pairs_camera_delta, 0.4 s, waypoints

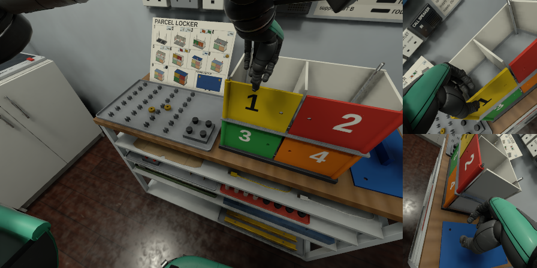R 497 37 314, 4 67 74, -70 -51 50, 16, tips 15 25 125, 15 69 125, 6 43 74, -10 40 66, -21 39 59. L 129 -119 368, 6 65 75, -56 65 -52, 25, tips 15 -27 125, 21 -67 125, 4 -67 126, -13 -67 121, -28 -69 109. Base. Head 15 40. Camera 478, -4 -67 -74

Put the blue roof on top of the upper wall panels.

R: position x=+0 y=+0 z=+0 rotation rx=+0.1 ry=-0.1 rz=-0.6 grip=-1 thumb thumb_x=+0 thumb_y=+0 thumb_z=+0 index index_x=+0 index_y=+0 index_z=+0 middle middle_x=+0 middle_y=+0 middle_z=+0 ring ring_x=+0 ring_y=+0 ring_z=+0 little little_x=+0 little_y=+0 little_z=-1 | L: position x=-1 y=-25 z=-27 rotation rx=+0.0 ry=+0.0 rz=+0.1 grip=+1 thumb thumb_x=+0 thumb_y=-1 thumb_z=+0 index index_x=+0 index_y=+0 index_z=+0 middle middle_x=+0 middle_y=+0 middle_z=+0 ring ring_x=+0 ring_y=+0 ring_z=+0 little little_x=+0 little_y=+0 little_z=+0 | base forward=+0 left=+0 turn_left=+0.0
